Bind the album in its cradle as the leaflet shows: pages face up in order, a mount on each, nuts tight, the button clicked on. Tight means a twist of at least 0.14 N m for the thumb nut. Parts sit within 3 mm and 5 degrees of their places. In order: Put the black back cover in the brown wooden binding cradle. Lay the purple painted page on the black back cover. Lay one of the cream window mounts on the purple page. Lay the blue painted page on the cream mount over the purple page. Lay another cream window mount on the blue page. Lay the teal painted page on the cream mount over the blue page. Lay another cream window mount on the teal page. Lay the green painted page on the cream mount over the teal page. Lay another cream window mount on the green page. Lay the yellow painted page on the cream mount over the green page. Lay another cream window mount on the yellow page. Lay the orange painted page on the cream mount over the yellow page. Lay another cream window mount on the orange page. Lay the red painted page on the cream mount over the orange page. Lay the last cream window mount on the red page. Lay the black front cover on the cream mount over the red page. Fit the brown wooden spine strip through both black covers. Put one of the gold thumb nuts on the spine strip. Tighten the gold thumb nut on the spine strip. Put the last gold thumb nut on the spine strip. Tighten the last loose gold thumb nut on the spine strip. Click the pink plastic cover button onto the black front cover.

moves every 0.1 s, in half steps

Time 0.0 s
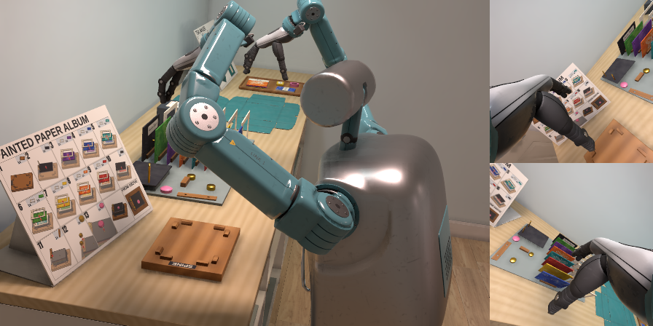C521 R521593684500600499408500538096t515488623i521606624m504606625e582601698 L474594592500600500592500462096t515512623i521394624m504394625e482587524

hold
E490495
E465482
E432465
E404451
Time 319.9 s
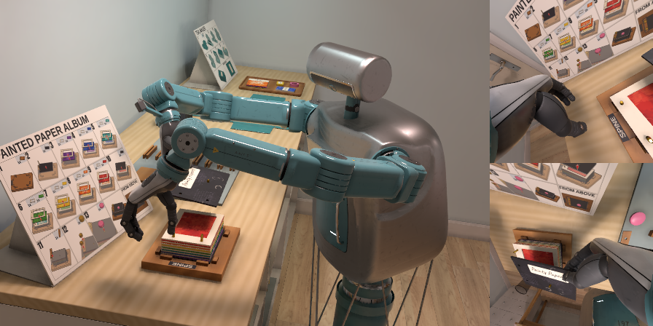C521 R474640604562518424489598515000t515541624i521553625m504553625e487625697 L464648534520598500598480502050t515486624i521421625m504421625e548609533

R497520422496502488500
R494518429499502492500
R495514445499502494500
R497510459498502496500
R497506476500502497500
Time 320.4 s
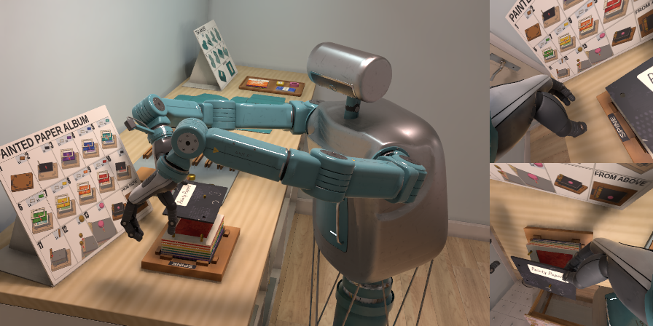C521 R473644589562512423496599513000t515541624i521553625m504553625e490626678 L464648534520598500598480502050t515486624i521421625m504421625e548609533

R498502489
hold
hold
Rt506536480i498475487
R500502500
R500506500
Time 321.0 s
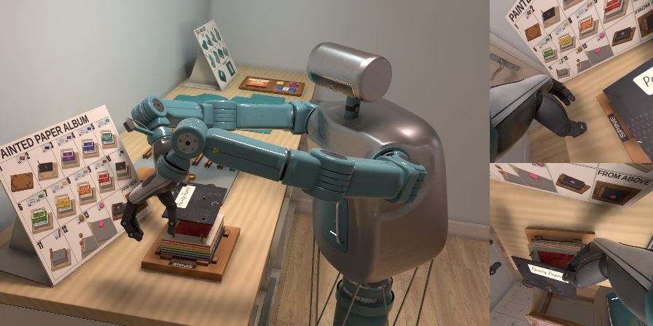C521 R473644588562513423496599513000t515541624i521553625m504553625e491626676 L464648534520598500598480502050t515486624i521421625m504421625e548609533

R502512501503500500500
R502518501504500501500
R503522500504500501500
R502522501
R502518501503500500500
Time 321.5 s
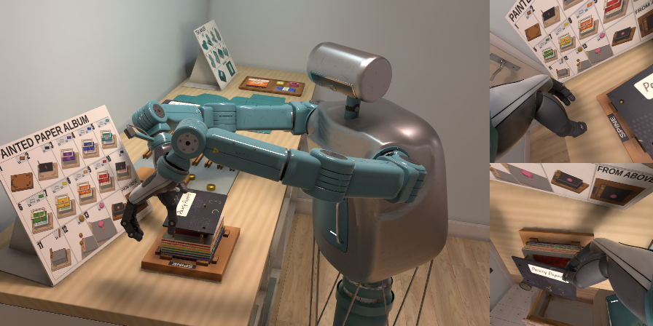C521 R474649588562515423496599516000t515541624i521553625m504553625e490628676 L464648534520598500598480502050t515486624i521421625m504421625e548609533

R500512500
R501506498502500501500
hold
hold
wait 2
R498498499500502500500
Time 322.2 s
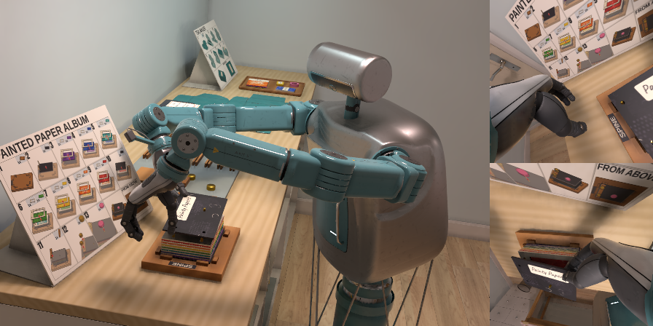C521 R474650588562517423496598518000t515541624i521553625m504553625e490629676 L464648534520598500598480502050t515486624i521421625m504421625e548609533

hold
hold
hold
R500498500500502500500
R498498499
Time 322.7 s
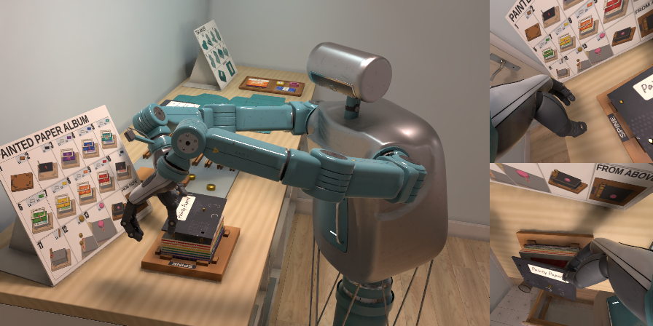C521 R474650588561517422496598518000t515541624i521553625m504553625e490628676 L464648534520598500598480502050t515486624i521421625m504421625e548609533

hold
hold
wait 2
R502502501
R500506500
R500508500
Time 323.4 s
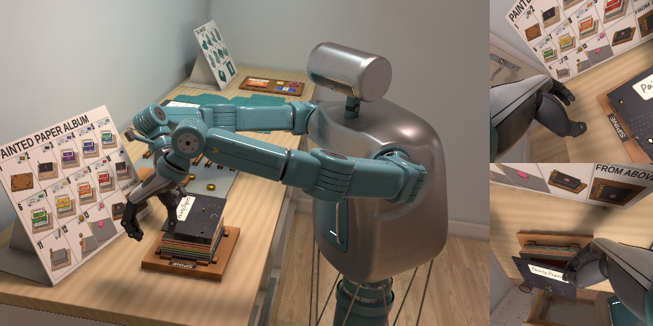C521 R473651588560517422496598518000t515541624i521553625m504553625e490629676 L464648534520598500598480502050t515486624i521421625m504421625e548609533

R500508500
R500508500
R500506500
R500504500
hold
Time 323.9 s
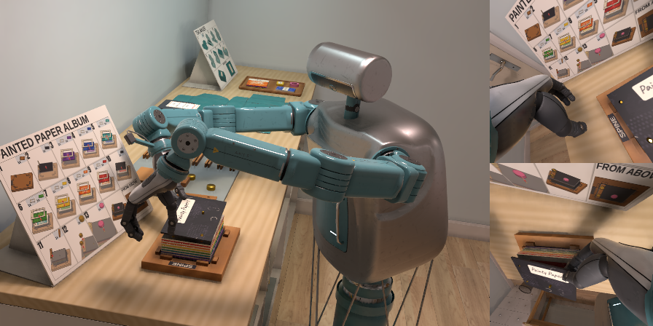C521 R473652588560517422496598518000t515541624i521553625m504554625e490630676 L464648534520598500598480502050t515486624i521421625m504421625e548609533

hold
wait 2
R500502500
R500504500
R500506500
hold
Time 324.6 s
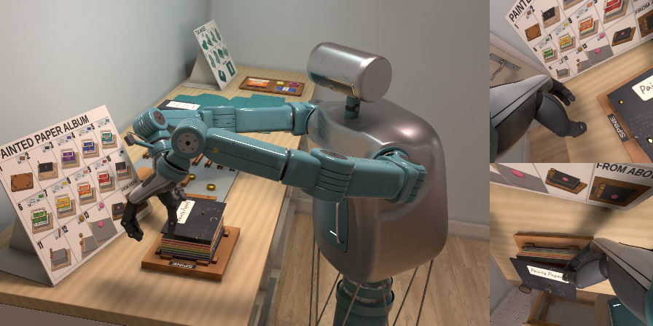C521 R473653588560517422496598518000t515541624i521553625m504554625e490630677 L464648534520598500598480502050t515486624i521421625m504421625e548609533

R500502500
hold
hold
hold
R502500501
hold
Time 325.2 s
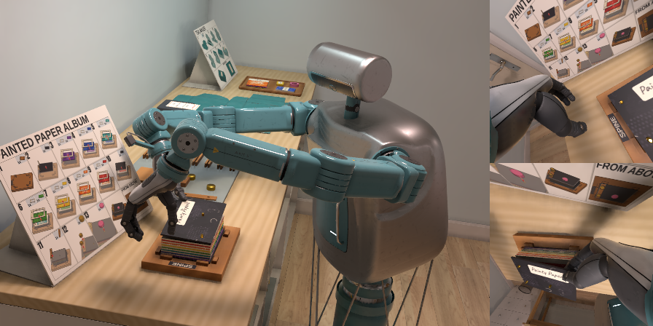C521 R473653588560517422496598518000t515541624i521553626m504554625e490630677 L464648534520598500598480502050t515486624i521421625m504421625e548609533

hold
hold
Rt503519492i499486494m500494497
Rt501500500i500499500m500499500
Rt500499500i500501500m500501500
Rt500499500i500502500m500502500
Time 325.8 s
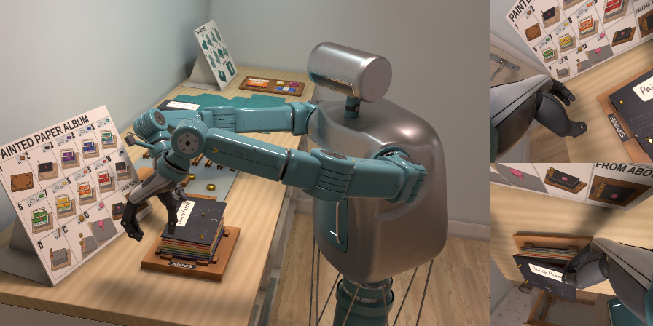C521 R474653588560517422496598518001t516538624i521554626m504554625e490631677 L464648534520598500598480502050t515486624i521421625m504421625e548609533

Rt500499499i500502499m500503499
Rt500498500i500502500m500503500
Rt500495500i500506500m500507501
Ri500505500m500508501
Rm500508501
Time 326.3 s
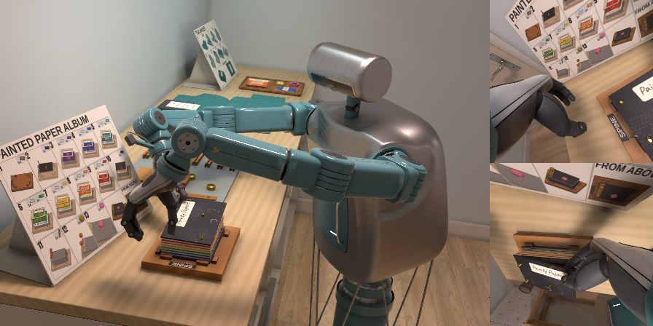C521 R474653588560517422496598518011t515534624i521560626m504558624e490630677 L464648534520598500598480502050t515486624i521421625m504421625e548609533

Ri500501500m500508501
hold
Rm500508502
Rm500508503
Rm500508503
Rm500508503
Rm500508503
Rm500508503
R500506503m500509503
R501506506
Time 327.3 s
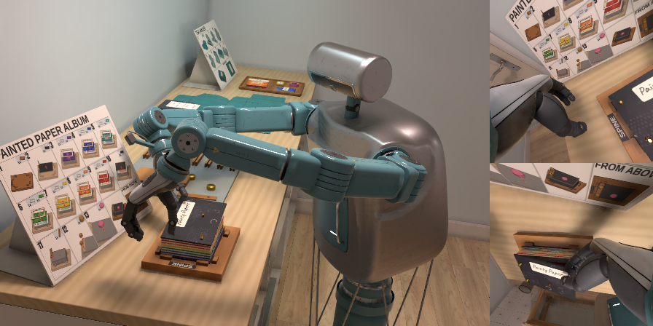C521 R474653588560517422496598518013t516533624i521561626m504561625e490630677 L464648534520598500598480502050t515486624i521421625m504421625e548609533

R502506511e496500519
R503506517
R503502520m500504501
R505500521m500496499
R505500521t500499500m500494498
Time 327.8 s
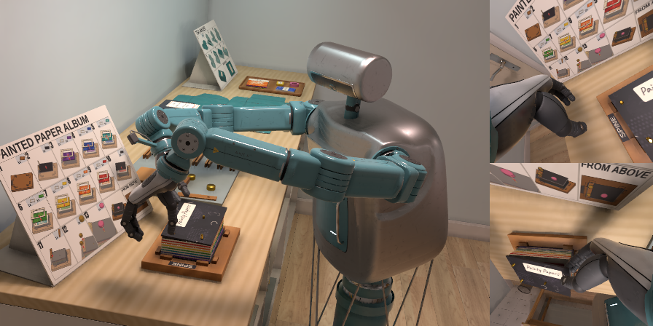C521 R475653592560517422496598518017t516533624i521561626m504569627e489631683 L464648534520598500598480502050t515486624i521421625m504421625e548609533

R502500521m500494498
R502500518
R503500517
R504500515m500499500
R502500511
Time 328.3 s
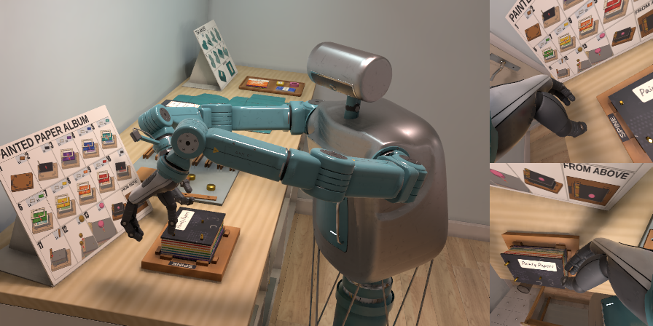C521 R476653597560517422496598518015t515532624i521561626m504562625e488632689 L464648534520598500598480502050t515486624i521421625m504421625e548609533

R501500506
hold
hold
R500496514498496503500t500499501i500501500m500501500
R501490530496488509500t500498501i500502500m500502500
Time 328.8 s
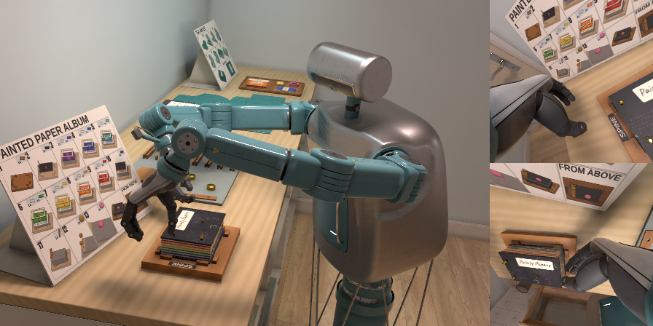C521 R476653600562517423494598517015t515532624i521561626m504562625e488632691 L464648534520598500598480502050t515486624i521421625m504421625e548609533

R502484546494480515500t500498500
R503478554492476519500t500498500i500502500m500502500
R501480554491474520500i500502500
R501484550491472523500t500498500m500502500
R501488540491472523500t500499500m500501500
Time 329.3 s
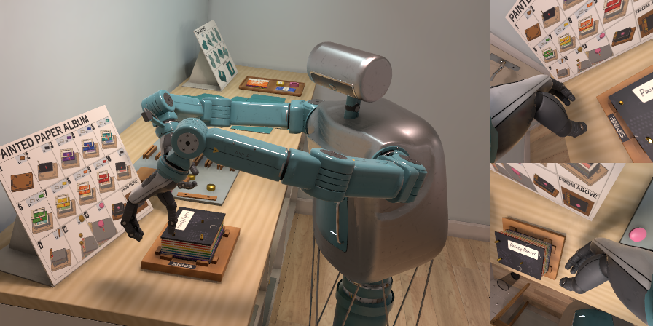C521 R476648614574525437473596505021t515529625i521564626m504565625e487631700 L464648534520598500598480501050t515486624i521421625m504421625e548609533

R500490532491472520500t500499500i500501500m500501500e500488517
R499494529491472520500
R499494526492474521500t500499500i500501500m500501500
R501494526492474521500
R501494526492474521500t500499500i500501500m500501500
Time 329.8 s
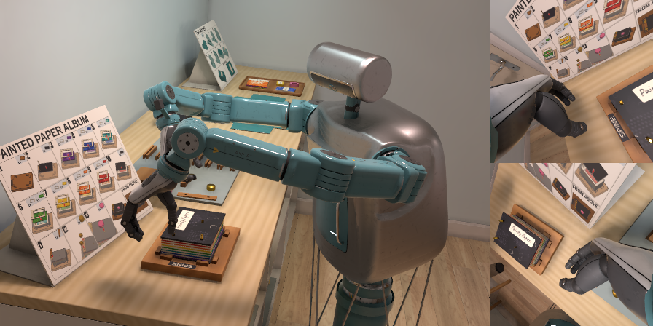C521 R477647621581534453456589490023t515528625i521565626m504566625e487629705 L464648534520598500598480502050t515486624i521421625m504421625e548609533

R500494524491474520500t500499500
R500492524489472522500t500499500i500501500m500501500
R501492526491472523500t500499500
R500492527492474521500t500499500i500501500m500501500
R500494527491474520500t500499500
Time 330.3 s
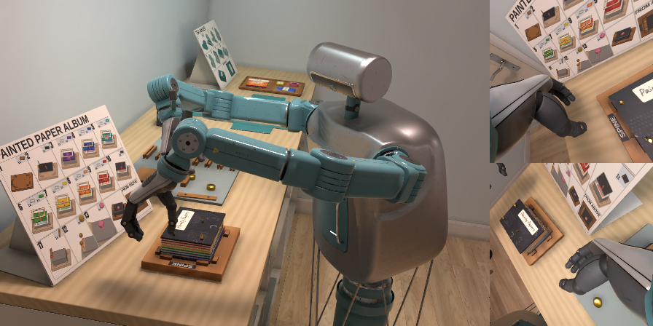C521 R477646629582548470444578470025t515527625i521567626m504567625e488628709 L464648534520598500598480502050t515486624i521421625m504421625e548609533

R501494526491472520500t500499500i500501500m500501500
R501494526492474521500t500499500
R501494526492474521500t500499500i500501500m500501500
R501494526491474520500t500499500
R501494526491472520500t500499500i500501500m500501500
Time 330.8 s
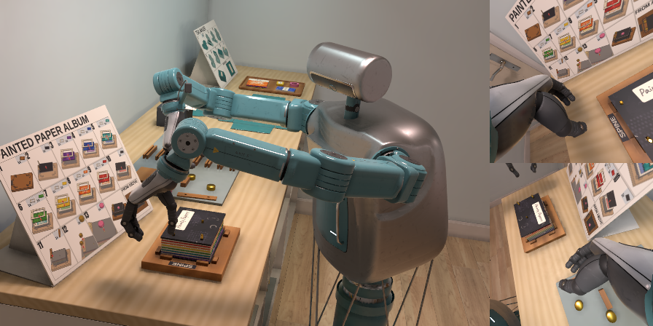C521 R477644637576563487440561448027t515526625i521568626m504568626e489628714 L464648534520598500598480501050t515486624i521421625m504421625e548609533

R503494527492472521500e505494523
R505496528492474521500t500498500i500501500m500501500
R505496528491474520500
R505498528491474520500i500502500m500501500
R505500528489472522500
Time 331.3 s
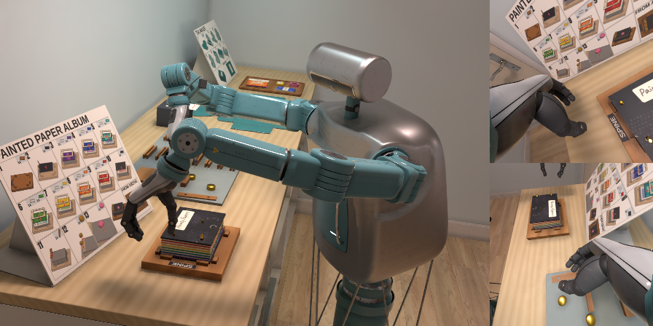C521 R477644645564577498445544429031t515524624i521570626m504569626e490627720 L464648534520598500598480501050t515486624i521421625m504421625e548609533

R506502529491472523500t501499500m500501500
R507504532492474521500
R507504532491474520500t500499500i500501500m500502500
R508506530491474520500t500499500m500501500
R510506531492474521500t500498500i500501500m500501500
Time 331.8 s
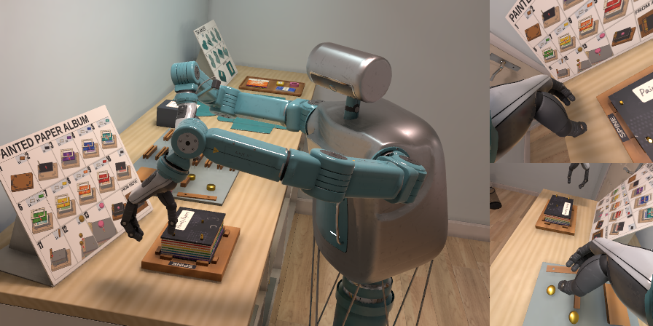C521 R478645653546589505458527413033t515523624i521571626m504571626e493630729 L464648534520598500598480501050t515486624i521421625m504421625e548609533

R509506533492472521500m500501500
R509506533491472520500i500501500
R510508531491474520500
R510508531492474521500t500499500i500501500m500501500
R509508533492472521500
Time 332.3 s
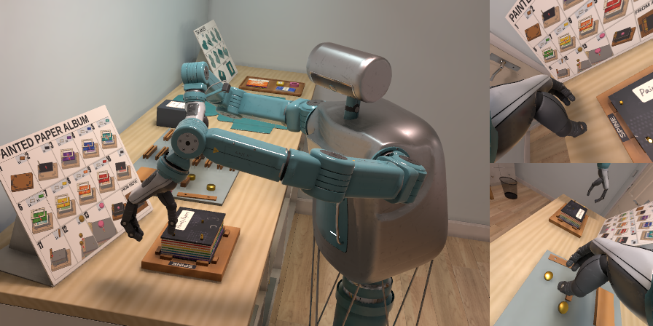C521 R480647662525597506477512403036t515521624i521572626m504572626e498632738 L464648534520598500598480501050t515486624i521421625m504421625e548609533

R509506533491472520500t500498500i500502500m500502500
R509508533491474520500e528500540
R508508533492474519500
R508506530492476519500
R509506526493480517500
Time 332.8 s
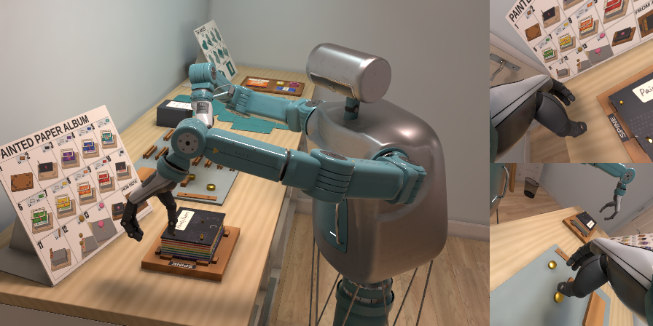C521 R482649670506600502499502400039t515520624i521574626m504574626e506633749 L464648534520598500598480502050t515486624i521421625m504421625e548610533

R506506519496486512500
R502504514497490508500
R501502506498494503500
R500500503
hold
hold
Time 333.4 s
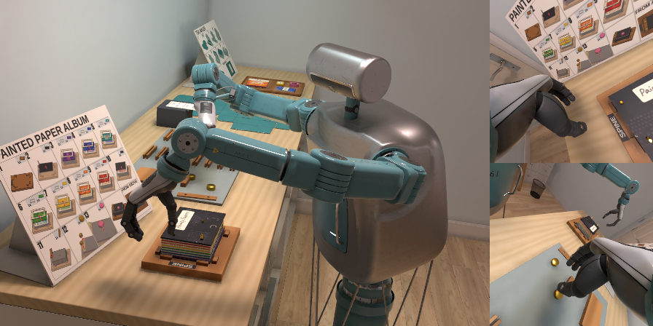C521 R482650672501600500506500400039t515520624i521574626m504574626e509634752 L464648534520598500598480502050t515486624i521421625m504421625e548610533

B500501499
B503507497
B508519492
B514531485
B518542480
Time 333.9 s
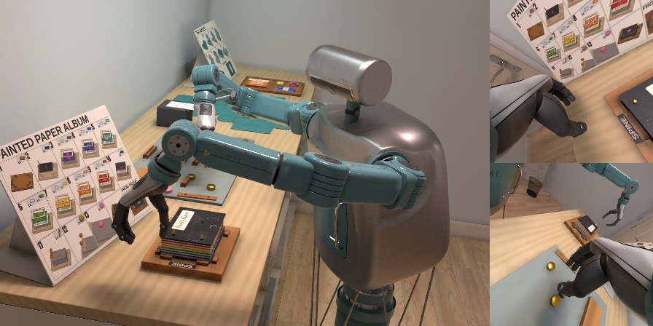C521 R482650666501600500502500400039t515520624i521574626m504574626e511634746 L459648528520598500598480498050t515486624i521421625m504421625e544609527

B522549477
B524553475
B524553475
B522550477
B519544479
